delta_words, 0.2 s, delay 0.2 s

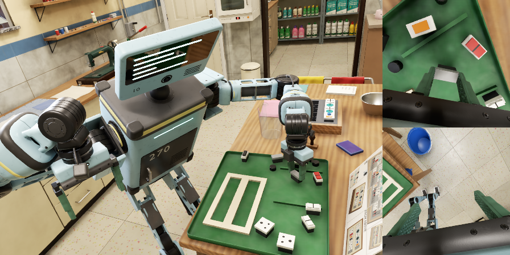R -288 420 495, 0 100 0, -78 0 -62, 110. L 277 707 834, 2 100 -1, 41 -2 -91, 44. Base. Camera 757, -8 48 88, 99 16 0

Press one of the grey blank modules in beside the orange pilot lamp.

R right 0 L right 22 up 65 away 30 ccw 6 close 10 B500500500
